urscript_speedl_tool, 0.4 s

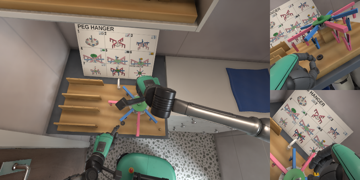R 53 505 201, 0 100 -1, -17 1 99, 10, tips 15 34 124, 24 59 125, 7 59 125, -10 40 66, -21 39 59. L -65 716 38, 23 95 20, -10 23 -97, 0, tips 33 -78 95, 29 -110 121, 5 -40 64, -10 -37 59, -22 -37 54. Base. Camera 747, 5 92 40, 100 -6 0

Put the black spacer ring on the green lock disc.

speedl(in_tool([0.000, 0.000, 0.000, 0.00, 0.00, 0.00]), a=5) # right
rq_move(230) # right
set_thumb([0.000, 0.000, 0.000]) # right
set_index([0.000, 0.000, 0.000]) # right
set_middle([0.000, 0.000, 0.000]) # right
set_ring([0.000, 0.000, 0.000]) # right
set_little([0.000, 0.000, 0.000]) # right
speedl(in_tool([0.011, -0.016, 0.009, 0.00, 0.00, 0.00]), a=5) # left
rq_move(255) # left
set_thumb([0.000, 0.000, 0.000]) # left
set_index([0.000, 0.000, 0.000]) # left
set_middle([0.000, 0.000, 0.000]) # left
set_ring([0.000, 0.000, 0.000]) # left
set_little([0.000, 0.000, 0.000]) # left
set_base([0.000, 0.000, 0.000])
